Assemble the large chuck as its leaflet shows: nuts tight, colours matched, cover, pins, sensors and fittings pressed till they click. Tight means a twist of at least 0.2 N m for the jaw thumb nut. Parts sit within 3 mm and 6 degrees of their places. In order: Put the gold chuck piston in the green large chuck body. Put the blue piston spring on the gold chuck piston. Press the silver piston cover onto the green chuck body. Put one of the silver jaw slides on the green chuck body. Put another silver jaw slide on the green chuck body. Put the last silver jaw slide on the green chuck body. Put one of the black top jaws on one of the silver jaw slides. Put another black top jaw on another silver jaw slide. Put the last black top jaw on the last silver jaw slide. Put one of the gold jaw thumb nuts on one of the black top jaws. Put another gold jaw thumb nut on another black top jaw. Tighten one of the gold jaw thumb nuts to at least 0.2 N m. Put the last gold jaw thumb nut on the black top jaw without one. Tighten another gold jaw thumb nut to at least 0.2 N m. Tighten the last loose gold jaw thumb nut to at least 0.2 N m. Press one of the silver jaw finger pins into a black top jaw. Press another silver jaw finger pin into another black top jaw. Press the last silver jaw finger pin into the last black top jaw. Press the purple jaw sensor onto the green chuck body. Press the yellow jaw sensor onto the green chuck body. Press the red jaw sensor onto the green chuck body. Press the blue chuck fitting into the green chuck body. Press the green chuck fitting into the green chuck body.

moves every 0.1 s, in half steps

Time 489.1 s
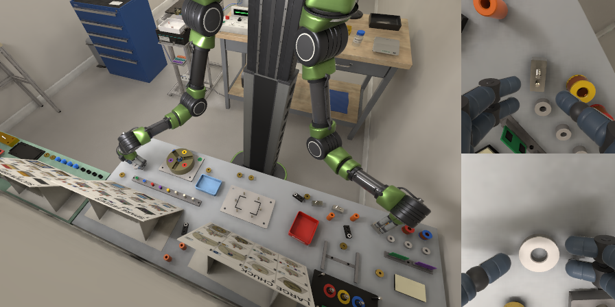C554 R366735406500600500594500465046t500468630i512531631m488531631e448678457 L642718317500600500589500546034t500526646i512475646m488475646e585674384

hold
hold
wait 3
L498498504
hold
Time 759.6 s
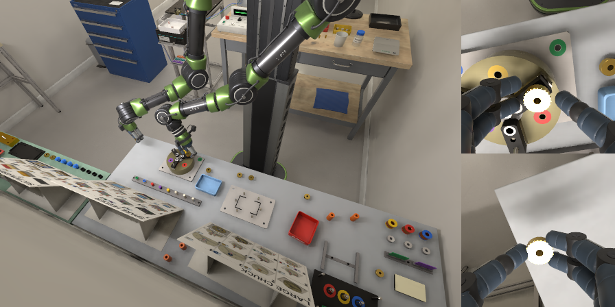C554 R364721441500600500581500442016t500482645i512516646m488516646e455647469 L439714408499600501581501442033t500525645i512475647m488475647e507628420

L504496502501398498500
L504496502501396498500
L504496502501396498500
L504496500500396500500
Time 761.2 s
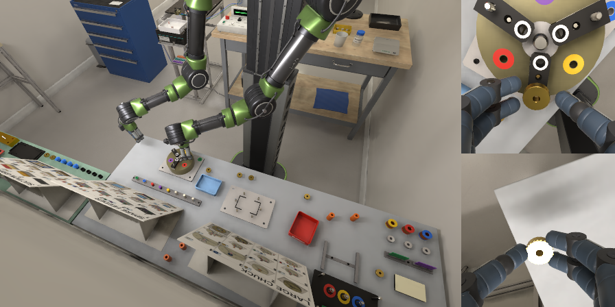C554 R364721441500600500581500442016t500482645i512516646m488516646e455647469 L439714408501600500481500598033t500525645i512475647m488475647e522638410

L502498501502398501500
L502498501499398502500
L502498501499404502500
L502498501499430502500
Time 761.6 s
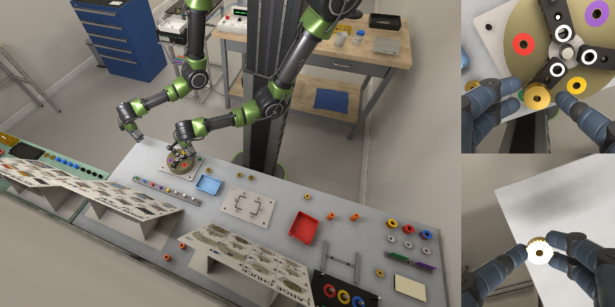C554 R364721441500600500581500442016t500482645i512516646m488516646e455647469 L439714408501600500431501573033t500525645i512475647m488475647e533642413

hold
hold
hold
hold
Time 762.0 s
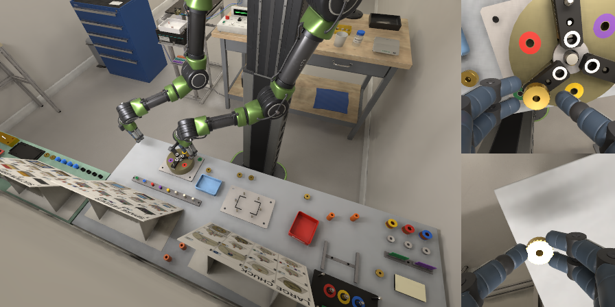C554 R364721441500600500581500442016t500482645i512516646m488516646e455647469 L438714408500600500424500565033t500525645i512475647m488475647e535643414

hold
Lt500499500i500502500m500501500
Lt500494499i500506499m500505499
L504500502t500498499i500503499m500502499
Lt500493498i500506498m500506499
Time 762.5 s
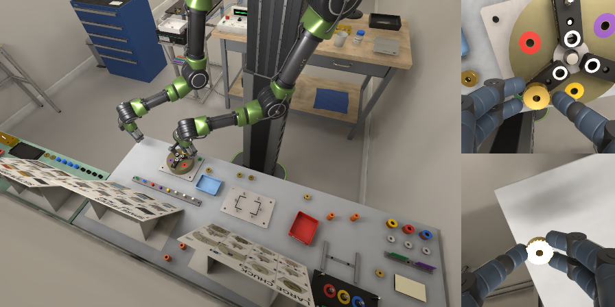C554 R364721441500600500581500442016t500482645i512516646m488516646e455647469 L438714408500600500424500565026t500522645i512479646m488478646e535644414

Lt500501501i500499501m500500501
Li500498501m500500501
Li500498501
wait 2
Lt500495500i500505500m500505500
hold
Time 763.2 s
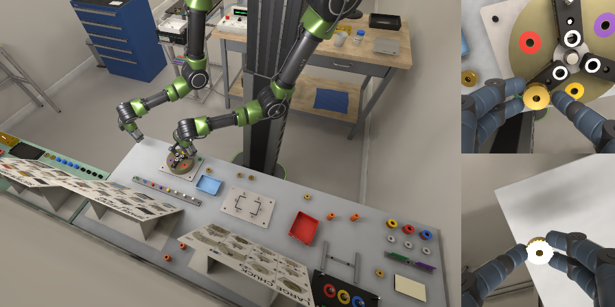C554 R364721441500600500581500442016t500482645i512516646m488516646e455647469 L438714408500600500424500565023t500520646i512481647m488481647e535644414

Lt500495500i500506500m500505500
Lt500499500i500501500m500505500
Lt500497499i500503499m500502499
Lt500491496i500507497m500506497
Lt500486494i500511496m500509496
Lt500489496i500509497m500507498
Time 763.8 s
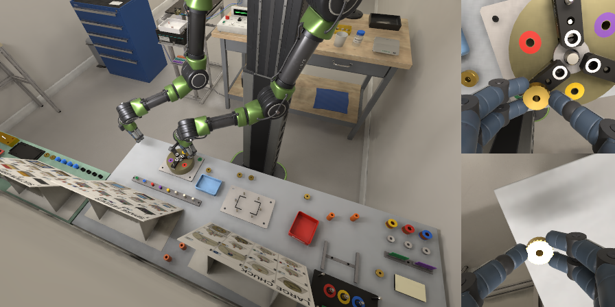C554 R364721441500600500581500442016t500482645i512516646m488516646e455647469 L438714408500600500424500565017t500517645i512483647m488484646e535644414

Lm500507498
hold
L504498500500502500500
L504498502500516500500
L504498502500530500500
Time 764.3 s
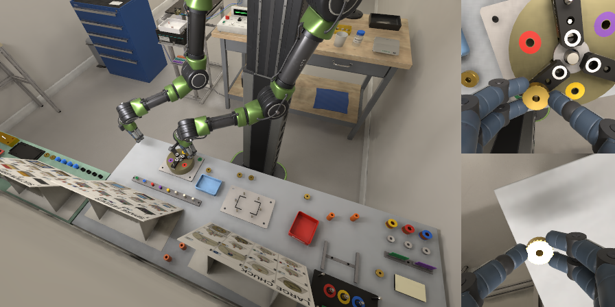C554 R364721441500600500581500442016t500482645i512516646m488516646e455647469 L439714408501600500426500567016t500517645i512483647m488484646e535643414

L502498501500542500500
L503496499502548501500
L503498499502550501500
L502498501502552501500
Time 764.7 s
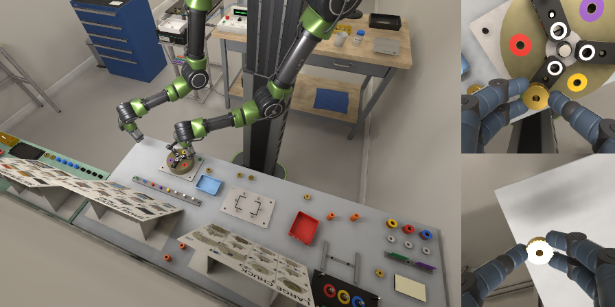C554 R364721441500600500581500442016t500482645i512516646m488516646e455647469 L439714408500600500445500583016t500517645i512483647m488484646e531642412

L504498502500552500500
L504498502500550500500i500510496
L504498502500550500500i500509497
L504498502500550500500
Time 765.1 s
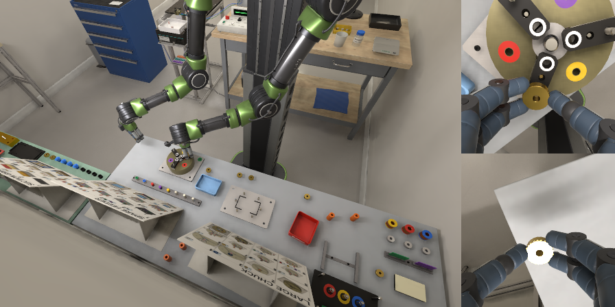C554 R364721441500600500581500442016t500482645i512516646m488516646e455647469 L439714408500600500471500596016t500517645i512483647m488484646e526640411

L502498501500550500500
L502498501500550500500
L504498502500550500500
L504498502500550500500t500489496i500510496m500508497
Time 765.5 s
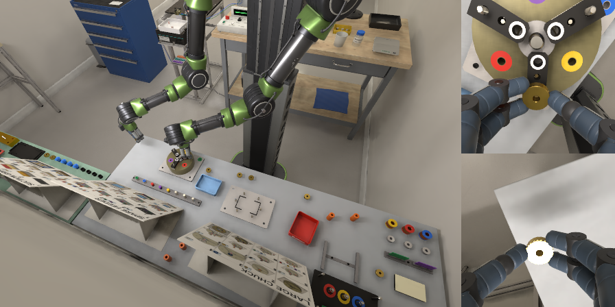C554 R364721441500600500581500442016t500482645i512516646m488516646e455647469 L439714408500600500500500600016t500517645i512483647m488484646e520637410

L504498502500550500500t500488496i500511496m500509497
L502498501500550500500
L502498501500550500500
L502496501500550500500t500486495i500513496m500510497
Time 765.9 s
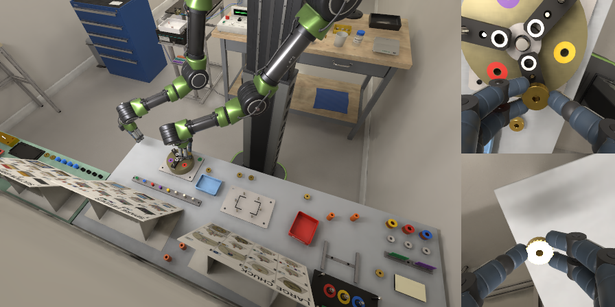C554 R364721441500600500581500442016t500482645i512516646m488516646e455647469 L439714408500600500528500596016t500517645i512483646m488485646e515633409

L504496502500552500500
L502496501500552500500m500510496
L504498500500550500500t500487495i500513495
L504498502500550500500
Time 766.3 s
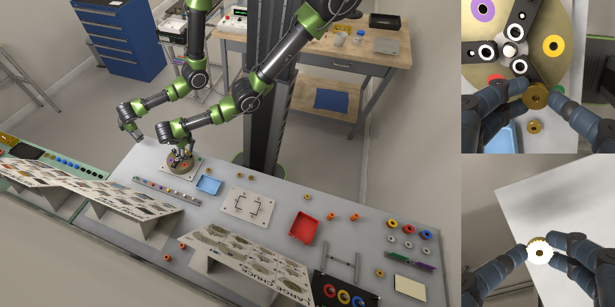C554 R364721441500600500581500442016t500482645i512516646m488516646e455647469 L439714408500600500555500583015t500517645i512483647m488485646e510630409

L504498502500550500500
L504498502500550500500
L504498500501550498500
L503498499500550500500t500489496i500511496m500508497
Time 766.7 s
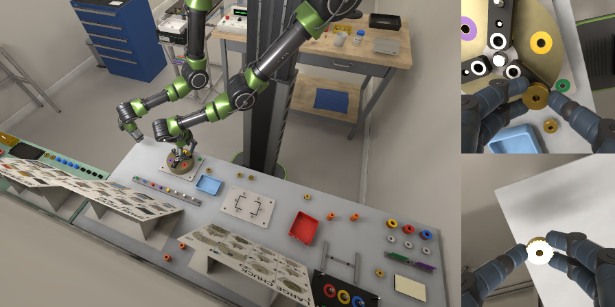C554 R364721441500600500581500442016t500482645i512516646m488516646e455647469 L439714408500600500577500564015t500517645i512483647m488485646e505626410

L504498500500550500500t500488495i500512495m500509496
L504496502500550500500t500487495i500513495m500510497
L504498502500550500500
L504496500500550500500
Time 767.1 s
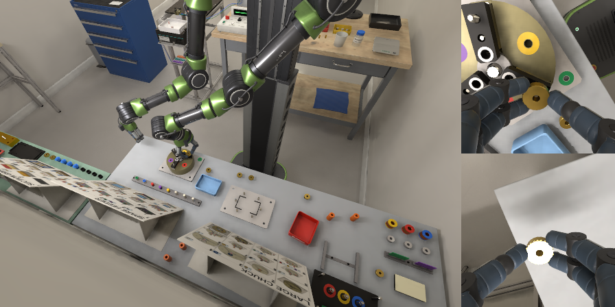C554 R364721441500600500581500442016t500482645i512516646m488516646e455647469 L439714408500600501592500540016t500517645i512483646m488485646e501623411

L504496500500550500500
L504498500498550499500
L504498502498552499500
L504496502500552500500
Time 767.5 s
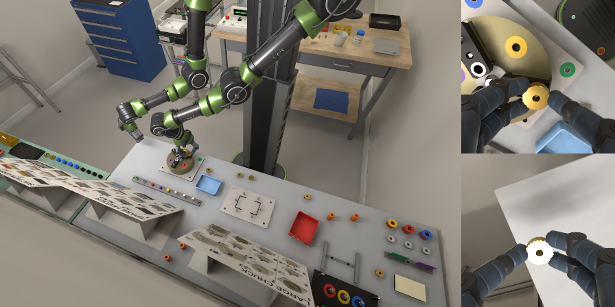C554 R364721441500600500581500442016t500482645i512516646m488516646e455647469 L439714408500600500599500512015t500517645i512483646m488485646e500622414

L504496502500550500500
L504498500500550500500
L503498499499550502500
L503498499499550502500
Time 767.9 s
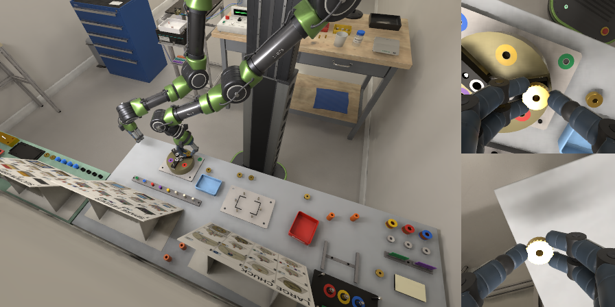C554 R364721441500600500581500442016t500482645i512516646m488516646e455647469 L439714408500600501598500483015t500517645i512483646m488485646e500622416

L504498502499550502500
L504496502500550500500
L504496500500550500500
L503498499500550500500
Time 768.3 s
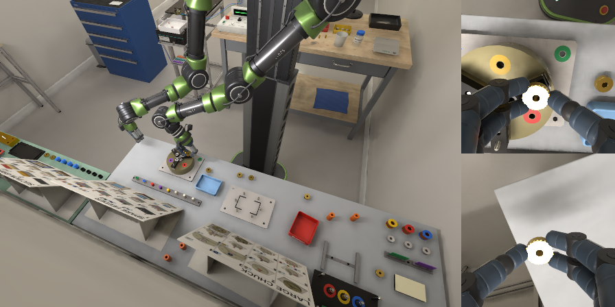C554 R364721441500600500581500442016t500482645i512516646m488516646e455647469 L439714408500600501589501455015t500517645i512483646m488485646e503625418

L503498499499550502500
L502498501497550501500
L504498500497550501500
L504496502500550500500
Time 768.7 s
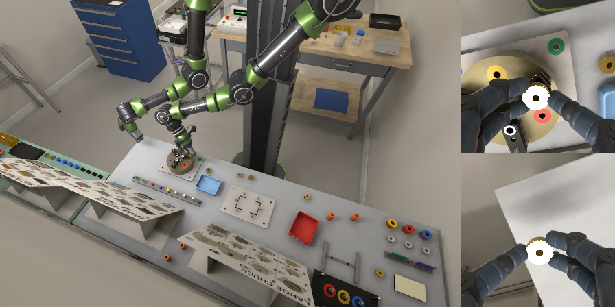C554 R364721441500600500581500442016t500482645i512516646m488516646e455647469 L439714408500600500573500432015t500517645i512483646m488485646e507629420

L504496502500550500500
L502496501500550500500
L504498500499550502500
L503498499499552502500
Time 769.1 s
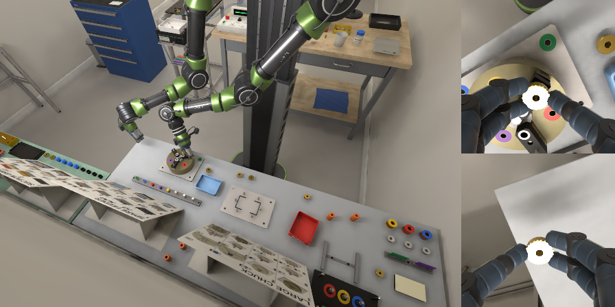C554 R364721441500600500581500442016t500482645i512516646m488516646e455647469 L439714408500600501550501414015t500517645i512483646m488485646e513632421

L504498500499552502500
L502496501500550500500
L502496501500550500500
L502498501500550500500
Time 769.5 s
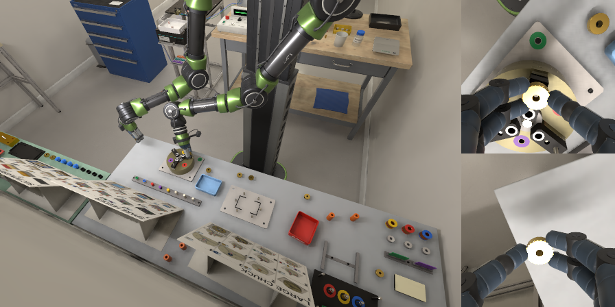C554 R364721441500600500581500442016t500482645i512516646m488516646e455647469 L439714408501600501523501403015t500517645i512483646m488485646e518636422

L502498501499550502500
L504498500499550502500
L504498500499550502500
L504498500499550502500
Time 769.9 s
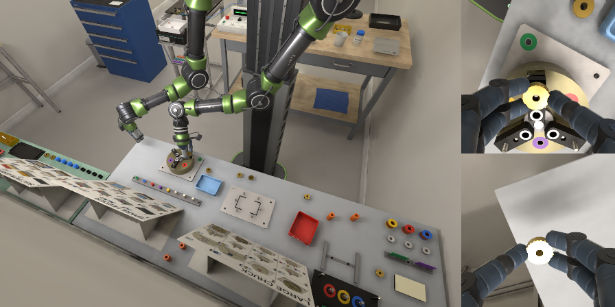C554 R364721441500600500581500442016t500482645i512516646m488516646e455647469 L439714408500600501494501400015t500517645i512483646m488485646e524639422

L502498501499550502500
L502498501500550500500
L502498501500550500500
L502496501500550500500
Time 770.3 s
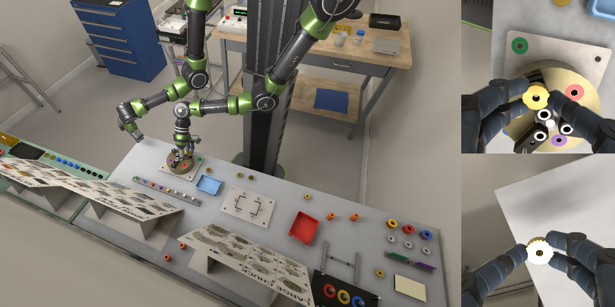C554 R364721441500600500581500442016t500482645i512516646m488516646e455647469 L439714408501600500466501406015t500517645i512483646m488485646e529641421

L502498501501550503500
L502498501501550503500
L502498501501552503500
L503498499500552500500
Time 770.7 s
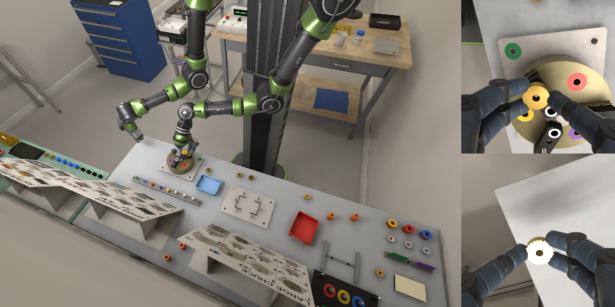C554 R364721441500600500581500442016t500482645i512516646m488516646e455647469 L438714408500600501440501420015t500517645i512483646m488485646e534643421

L503496499500550500500
L502498501500550500500
L504498502499550502500
L504498502499550502500
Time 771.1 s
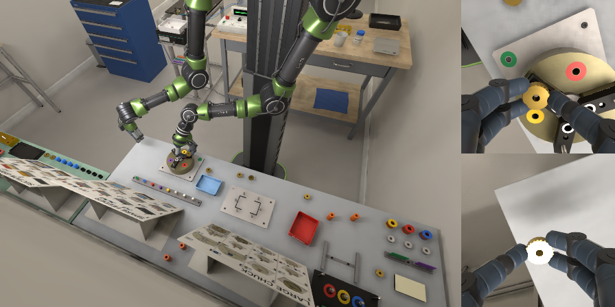C554 R364721441500600500581500442016t500482645i512516646m488516646e455647469 L438714408501600501420501440015t500517645i512483646m488485646e538644420

L504496502499550502500
L502496501501548503500
L502496501502534501500
hold
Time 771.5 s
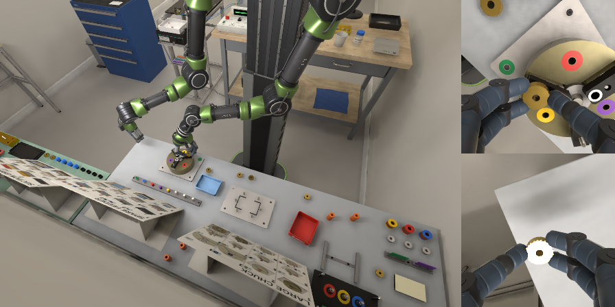C554 R364721441500600500581500442016t500482645i512516646m488516646e455647469 L438714408500600501407500464015t500517645i512483646m488485646e540645419

L503498499500506500500
hold
hold
Lt500490496i500510496m500507497
Lt500497499i500503499m500503499
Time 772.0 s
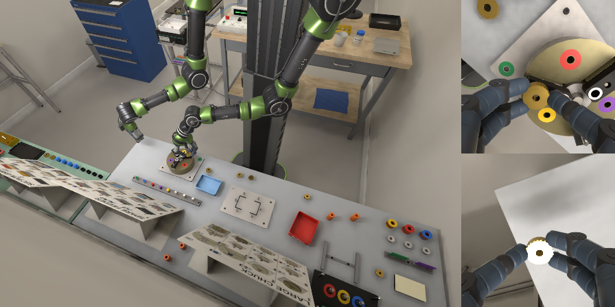C554 R364721441500600500581500442016t500482645i512516646m488516646e455647469 L438714408500600501406501466015t500517645i512483646m488485646e540645419

Lt500501500i500499500m500499500
Lt500502500i500498500m500498500
Lt500503500i500497500m500496500
Lt500504500i500496500m500496500
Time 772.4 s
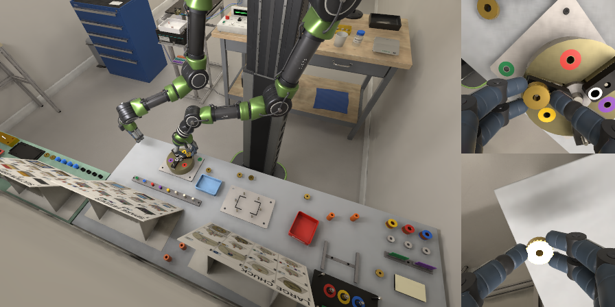C554 R364721441500600500581500442016t500482645i512516646m488516646e455647469 L438714408500600501406501466021t500520645i512481647m488483646e540645419

Lt500506500i500494500m500492500
Lt500504500m500493500
Li500497500m500495500
Lt500501500i500499500m500499500
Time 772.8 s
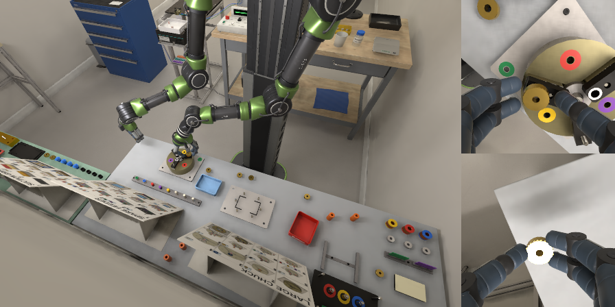C554 R364721441500600500581500442016t500482645i512516646m488516646e455647469 L438714408500600501406501466032t500525645i512475647m488475646e540645419

L502498501500496500500
L504498502500468500500
L504498502500438500500
L504498502500412500500
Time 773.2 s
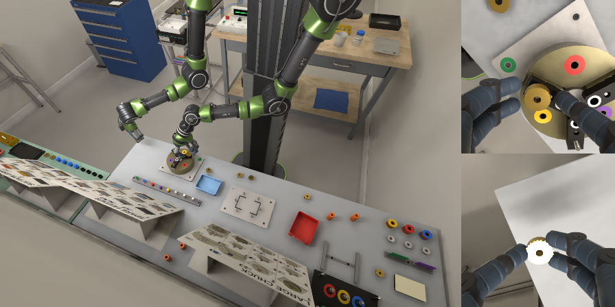C554 R364721441500600500581500442016t500482645i512516646m488516646e455647469 L439714408501600501415501447033t500525645i512475647m488476646e539645419

L503498499499402502500
L503498499497398501500
L501498498497398501500
L503498499498398499500
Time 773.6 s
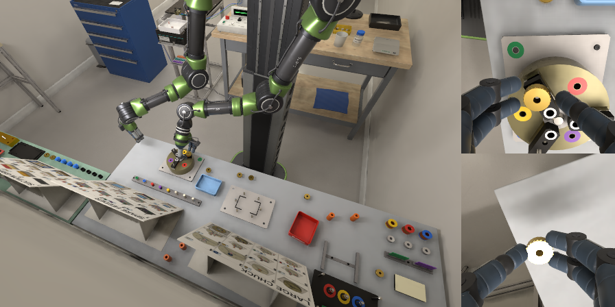C554 R364721441500600500581500442016t500482645i512516646m488516646e455647469 L439714408500600501458501409033t500525645i512475647m488476646e533643421

L503498499498400499500
L502496501500400500500
L502496501500400500500
L504496502500398500500
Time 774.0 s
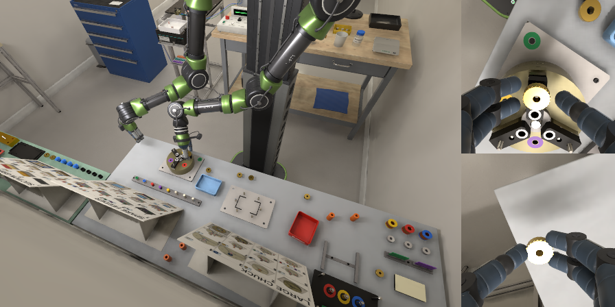C554 R364721441500600500581500442016t500482645i512516646m488516646e455647469 L439714408499600501514501401033t500525645i512475647m488476646e522638422

L504498500499398497500
L504498500499400497500
L504496500499400497500
L504496502501400498500
